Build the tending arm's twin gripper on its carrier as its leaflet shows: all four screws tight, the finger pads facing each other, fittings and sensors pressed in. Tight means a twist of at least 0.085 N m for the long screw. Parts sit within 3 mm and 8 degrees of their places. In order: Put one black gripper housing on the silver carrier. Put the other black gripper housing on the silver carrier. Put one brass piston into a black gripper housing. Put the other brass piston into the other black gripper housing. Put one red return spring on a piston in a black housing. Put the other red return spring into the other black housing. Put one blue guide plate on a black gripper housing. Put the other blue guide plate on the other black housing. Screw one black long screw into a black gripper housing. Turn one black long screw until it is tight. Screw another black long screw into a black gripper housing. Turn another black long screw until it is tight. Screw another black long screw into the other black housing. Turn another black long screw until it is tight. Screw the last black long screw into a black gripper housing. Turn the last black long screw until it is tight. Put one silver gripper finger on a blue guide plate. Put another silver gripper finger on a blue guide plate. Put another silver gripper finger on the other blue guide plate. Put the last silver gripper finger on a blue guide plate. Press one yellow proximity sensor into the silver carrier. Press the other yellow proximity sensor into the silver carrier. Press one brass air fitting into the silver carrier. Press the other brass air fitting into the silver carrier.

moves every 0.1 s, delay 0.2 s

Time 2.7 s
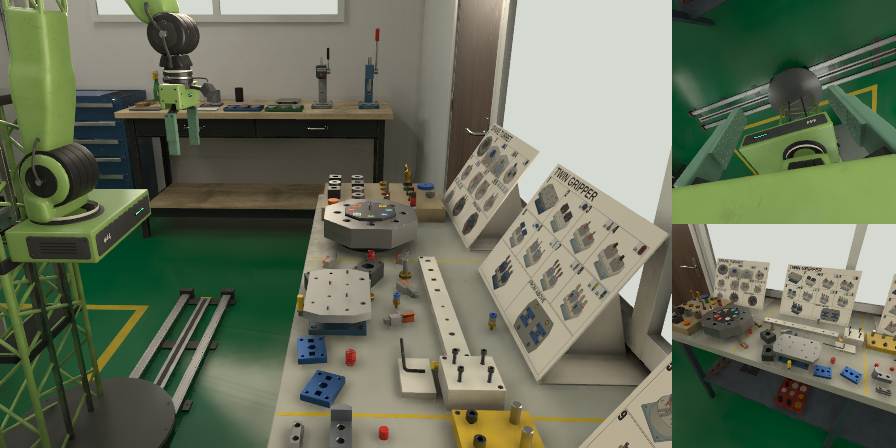C521 R413570548499600501488501401104e341416558

R500520500e499520500
R500520500e499521500
R500520500e499520500
R500520500e499520500
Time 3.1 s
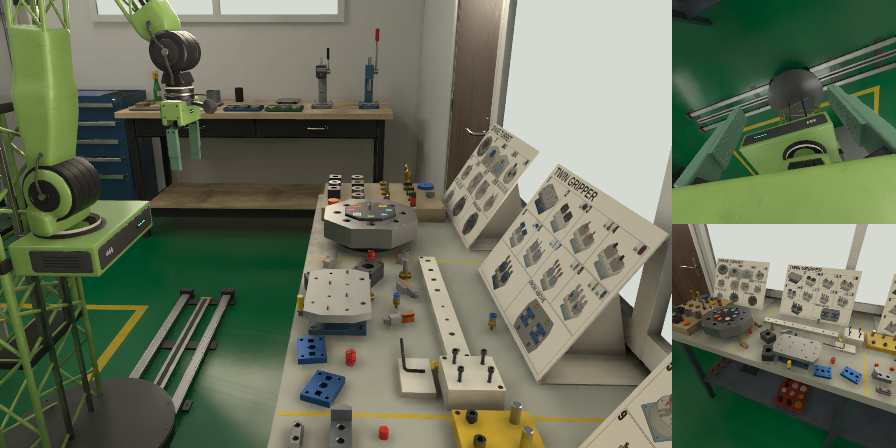C521 R413577548499600501488501401104e341425558

R500519500e498520500
R500515500e494520501
R500510500e494516501
R500506500e497509500
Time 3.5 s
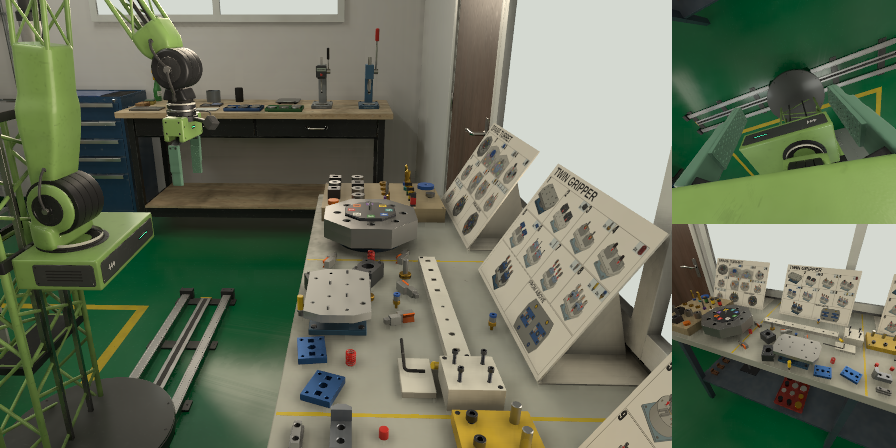C521 R413586548499600501488501401104e340434558

hold
hold
hold
B500500494
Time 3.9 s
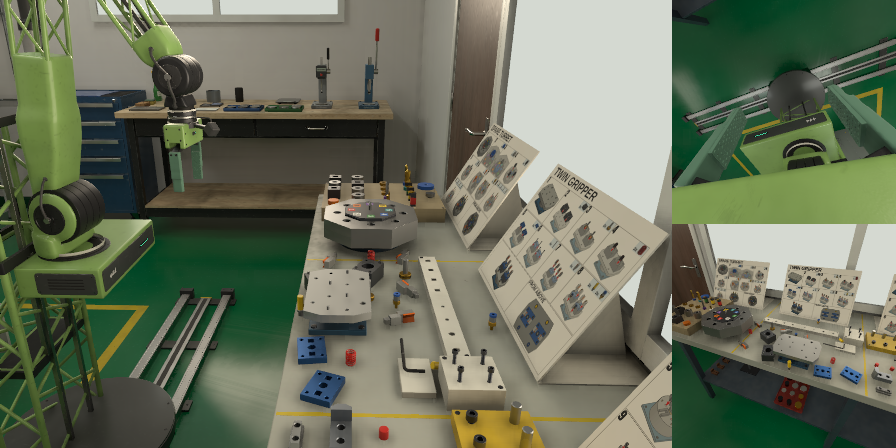C521 R413588548499600501488501401104e339436558

B500500480
B500501464
B500501449
B500501439
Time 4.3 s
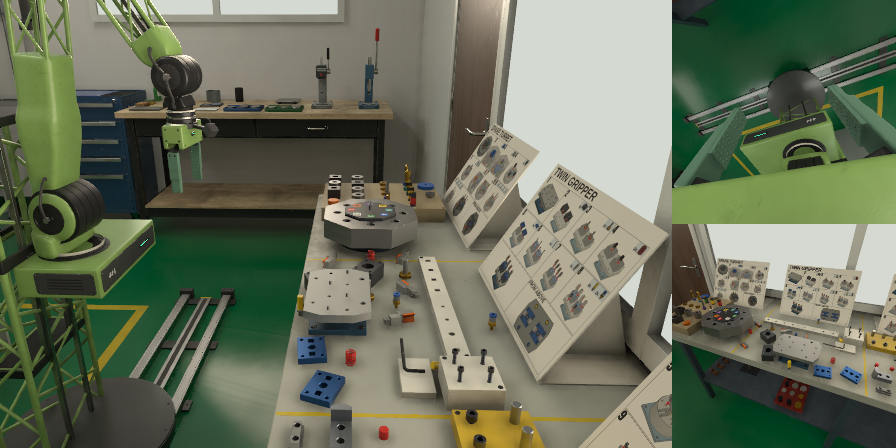C521 R413588544499600501484501401104e339436557

B500501435
B500501437
B500501443
B500500453
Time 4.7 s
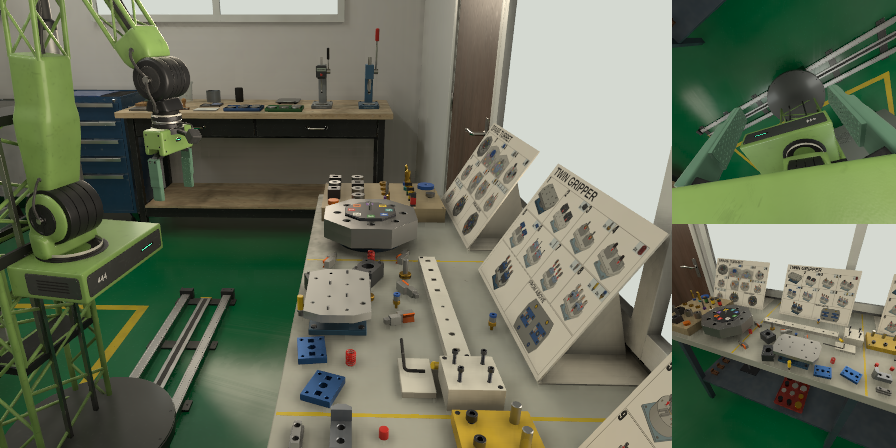C521 R408588527499600501466501406104e338436553

B500500468
B500500485
hold
hold
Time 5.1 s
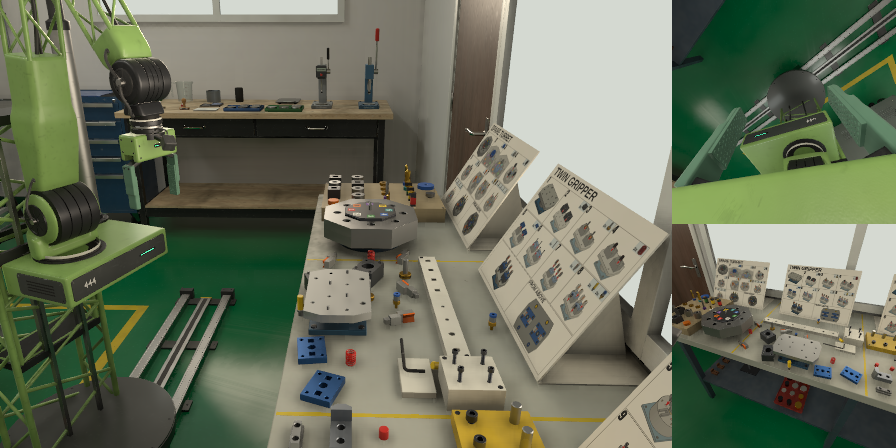C521 R403588515500600502454501411104e337436550

hold
hold
R512497500500500500476
R526495500
